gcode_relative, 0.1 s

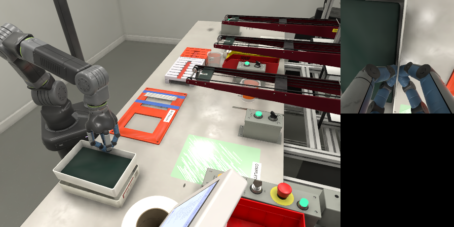R 475 161 96, 10 -7 -99, -8 99 -8, 0, tips 0 -7 145, 9 3 144, 1 9 145, -8 -1 145. Camera 1113 150 684, -73 29 -61, 41 91 -6

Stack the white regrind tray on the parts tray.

G91 G1 X0.6 Y-0.1 Z-0.7 A0.0 B0.0 C0.0 S0.0
